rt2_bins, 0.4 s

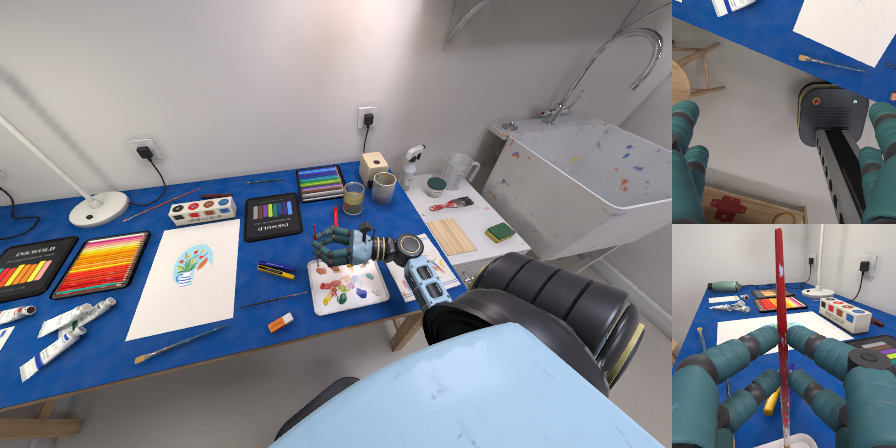R 419 -196 149, 64 77 -2, 77 -64 0, 3, tips 19 -10 130, 19 9 131, -19 10 131, -19 -10 131. L 465 328 404, 0 0 -100, 0 -100 0, 112, tips 19 66 131, 19 -66 131, -19 -66 131, -19 66 131. Base. Head -34 49. Camera 117 -43 613, 54 -37 -75, -56 -83 0

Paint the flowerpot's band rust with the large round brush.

0 127 128 128 129 128 127 255 128 128 128 128 128 128 128 128 128 128 128 128 128 128 128 128 128 128 0 128 128 128 128 128 128 128 128 128 128 128 128 128 128 128 128 128
